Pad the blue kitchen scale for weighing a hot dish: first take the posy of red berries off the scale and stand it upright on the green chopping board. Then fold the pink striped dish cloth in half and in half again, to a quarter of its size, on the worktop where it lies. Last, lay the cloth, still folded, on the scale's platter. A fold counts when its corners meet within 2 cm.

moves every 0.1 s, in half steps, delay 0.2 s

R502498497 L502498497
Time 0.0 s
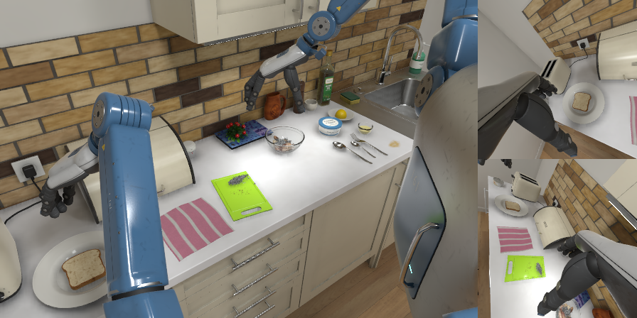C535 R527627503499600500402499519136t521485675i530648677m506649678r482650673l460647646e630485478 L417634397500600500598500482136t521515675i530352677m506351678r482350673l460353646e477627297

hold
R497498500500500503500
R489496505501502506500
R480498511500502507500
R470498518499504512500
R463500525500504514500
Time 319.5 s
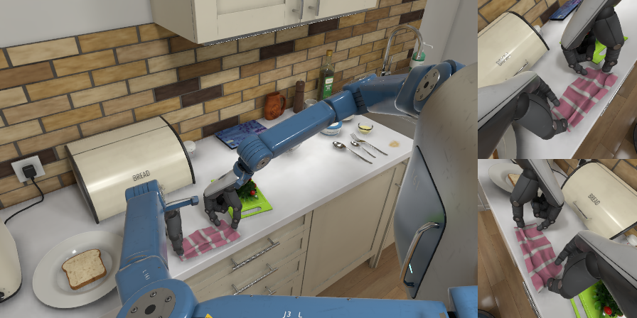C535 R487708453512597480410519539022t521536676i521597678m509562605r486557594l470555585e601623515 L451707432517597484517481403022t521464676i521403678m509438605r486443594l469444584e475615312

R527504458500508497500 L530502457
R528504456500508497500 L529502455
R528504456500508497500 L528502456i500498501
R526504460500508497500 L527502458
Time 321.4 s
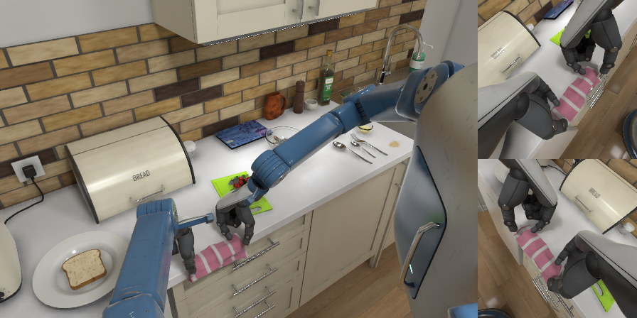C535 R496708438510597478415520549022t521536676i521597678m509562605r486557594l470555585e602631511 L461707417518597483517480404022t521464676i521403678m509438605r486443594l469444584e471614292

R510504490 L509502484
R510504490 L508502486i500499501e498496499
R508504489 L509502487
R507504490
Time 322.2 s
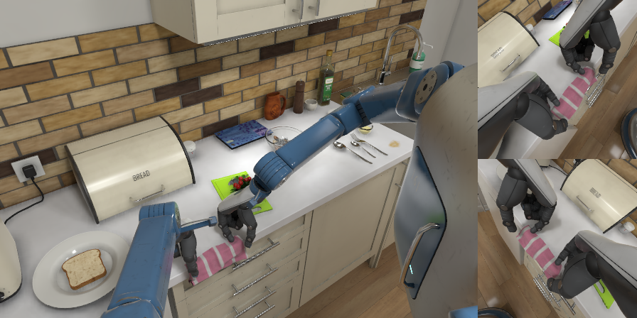C535 R497708436510597478415519549022t521536676i521597678m509562605r486557594l470555585e602632510 L463707414518597483517480404022t521464676i521403678m509438605r486443594l469444584e471613289

hold
R506504495 L505504493i499499500
R509506491 L506504492
R510506490 L506504487
R511506488i500502500 L506504487i500499500
R510506490 L506504487
hold
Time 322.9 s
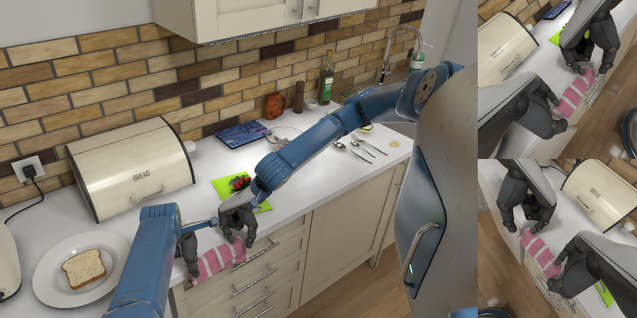C535 R498708435510597478415519549022t521536676i521597678m509561605r486557594l470555585e602632510 L464707413518597483517480403022t521464676i521403678m509438605r486443594l469444584e471613289

hold
hold
hold
hold
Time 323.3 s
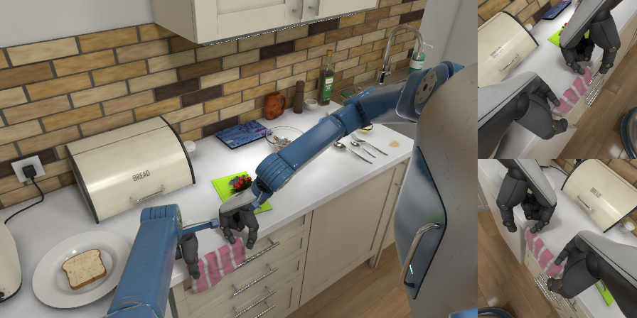C535 R499708434510597479415519549022t521536676i522597678m509562605r486557594l470555585e602632510 L464707412518597483517480403022t521464676i521403678m509438605r486443594l469444584e471613288

Ri499502501
hold
Li499498500
hold
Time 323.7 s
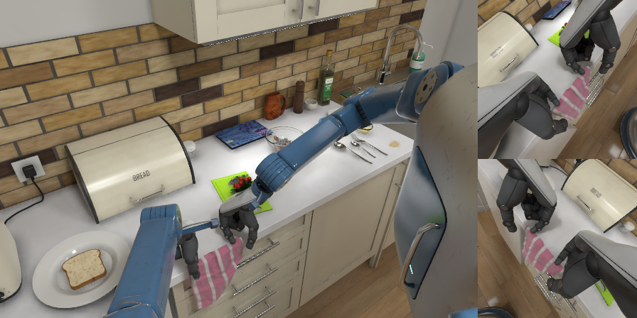C535 R499708434510597478415519549022t521536676i521597678m509562605r486557594l470555585e602632510 L464707412518597483517480404022t521464676i521403678m509438605r486443594l469444584e471613288

hold
hold
Ri499503500
hold
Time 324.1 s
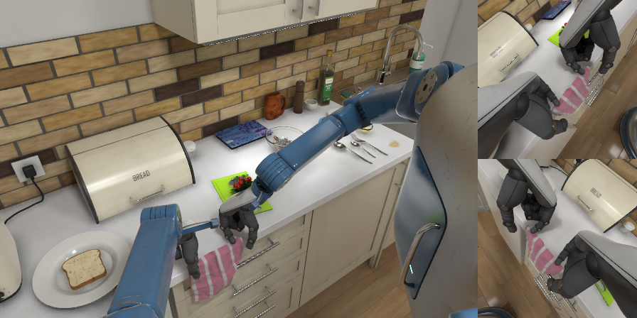C535 R499708434510597478415519549022t521536676i521597678m509561605r486557594l470555585e602632510 L465707412518597483517480404022t521464676i521403678m509438605r486443594l469444584e471613288

hold
Li500498501
hold
hold
